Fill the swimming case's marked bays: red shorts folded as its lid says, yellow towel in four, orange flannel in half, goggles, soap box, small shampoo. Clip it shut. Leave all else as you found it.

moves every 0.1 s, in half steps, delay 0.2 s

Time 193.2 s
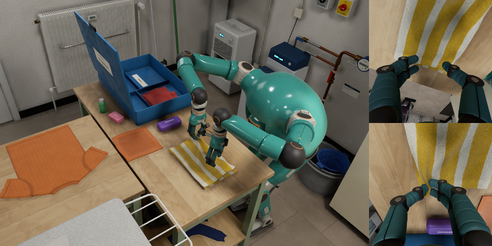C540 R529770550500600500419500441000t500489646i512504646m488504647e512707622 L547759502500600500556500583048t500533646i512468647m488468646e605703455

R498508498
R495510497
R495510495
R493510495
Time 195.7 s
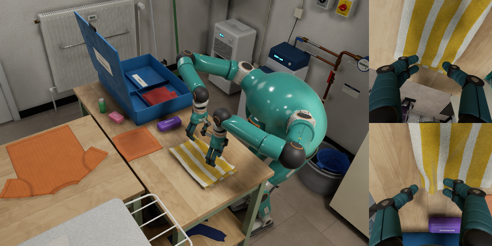C540 R530767550500600500419500441049t500466645i512533646m488533646e512706623 L547759502500600500556500583048t500533646i512468647m488468646e605703455

R508494490500476500500 L479500494500480500500
R510492488500470500500 L474498492500474500500
R510490488500470500500 L474496492500472500500
R510492488500470500500 L474498492500472500500e489492508
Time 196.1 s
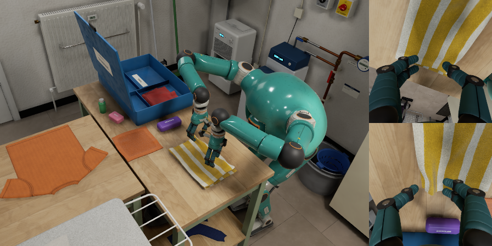C540 R531766549500600500427500432048t500467645i512532646m488532647e512705621 L544759501500600500547500588048t500533646i512468647m488468646e603703456

R510492488500470500500 L472500493500474500500t500501500i500499500
R510490488500470500500 L472500493500474500500
R508490488500470500500 L472502493500474500500
R510490486500470500500 L472500493500474500500
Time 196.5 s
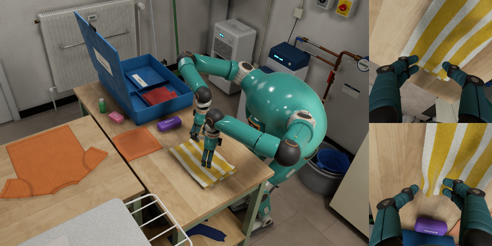C540 R533764547500600500444500417048t500467645i512532646m488532647e513705618 L539758500500600500529500596048t500533645i512468647m488468646e600702458

R510492486500470500500t500499500i500501500m500501500 L472498493498474500500m500499500
R510494488500470500500 L473498495498474502500
R510494490500470500500 L473500497500474502500
R510494490500470500500 L473500495500474500500
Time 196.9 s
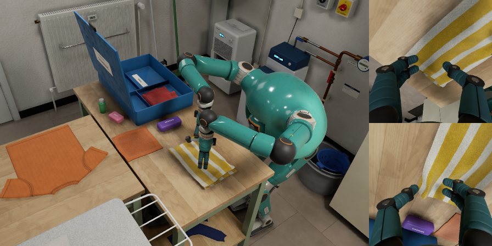C540 R535762544500600500464500407049t500467645i512533646m488532647e513706614 L533758498501600499509501600049t500534645i512468647m488468646e596702460

R512494488500470500500 L472500493500474500500
R512498486500470500500 L480504502500476502500
R511502484500470500500e505500481 L490510512500478502500
R511504482500470500500e505498483 L493510516500478500500
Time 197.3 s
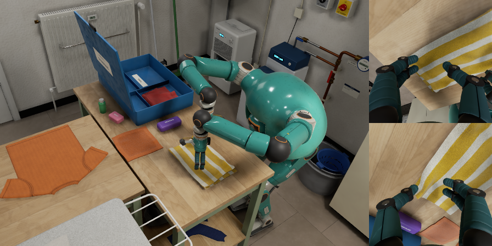C540 R537761541500600500486500401049t500466645i512533646m488533647e514706611 L527758497500600500490500599049t500534645i512468647m488467646e592703462

R511506480500470500500 L493510518500478500500
R511506480500468500500 L493510518500478500500
R511506480500468500500 L493510516500480500500e490496510
R511508482500468500500 L493508516500480500500e490496510
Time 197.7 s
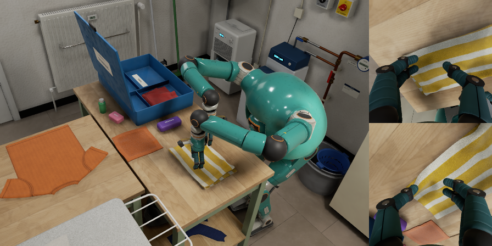C540 R540762537500600501508501400049t500466645i512533646m488533647e515707607 L525761501500600500474500596049t500534645i512468647m488467646e590703464

R509508484500470500500 L495508517500478500500e490496510
R509506484500470500500 L495510517500478500500
R511506484500468500500 L493512516500478500500
R511506482500468500500 L493510516500478500500
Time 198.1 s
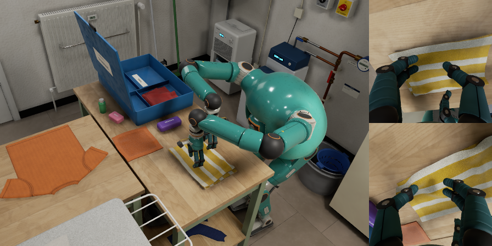C540 R542764533500600501531501405049t500466645i512533646m488533647e516709602 L524762504500600500458500591049t500534645i512468647m488467646e588703466

R509508482500470500500 L493510516500480500500
R509508480500470498500 L493510516500480500500
R509508482500472498500 L494512513500480500500
R506514489500482500500 L498518511
